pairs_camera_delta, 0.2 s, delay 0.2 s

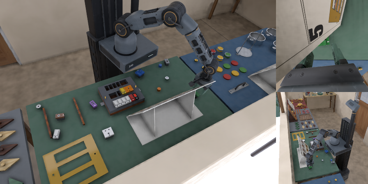R 380 -20 1135, -7 62 78, -64 -63 45, 56. Base. Camera 919, 6 -62 -78

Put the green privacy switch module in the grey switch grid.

position x=-1 y=+7 z=+9 rotation rx=-0.2 ry=+0.5 rz=+0.1 | base forward=+0 left=+0 turn_left=+0.0
